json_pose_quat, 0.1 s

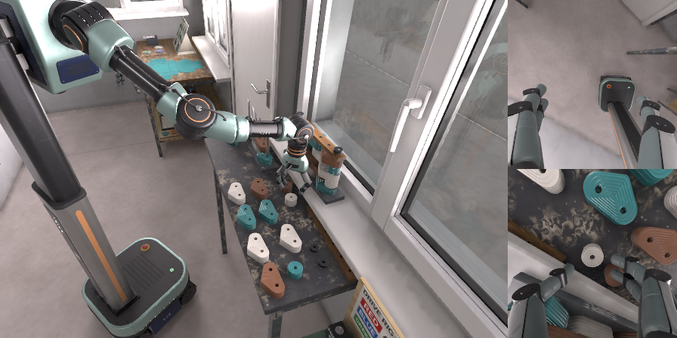R 397 -658 78, 0 1 -100, -8 100 1, 53, tips 0 -35 145, 12 35 147, -12 34 146. L 425 326 176, 0 0 -100, 0 -100 0, 126, tips 0 75 145, 12 -74 147, -12 -74 147. Base. Camera -295 -1039 782, 61 49 -62, 62 -78 0
{"right": {"position": [0.397, -0.658, 0.078], "rotation": [0.000, -0.039, 0.999, 0.004], "gripper": 0.053, "thumb": [0.000, -0.035, 0.145], "index": [0.012, 0.035, 0.147], "middle": [-0.012, 0.034, 0.146]}, "left": {"position": [0.425, 0.326, 0.176], "rotation": [0.000, -1.000, 0.000, 0.000], "gripper": 0.126, "thumb": [0.000, 0.075, 0.145], "index": [0.012, -0.074, 0.147], "middle": [-0.012, -0.074, 0.147]}, "base": [0.000, 0.000, 0.000]}

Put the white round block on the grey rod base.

{"right": {"position": [0.399, -0.658, 0.057], "rotation": [0.000, -0.039, 0.999, 0.002]}, "left": {"position": [0.424, 0.326, 0.176]}}
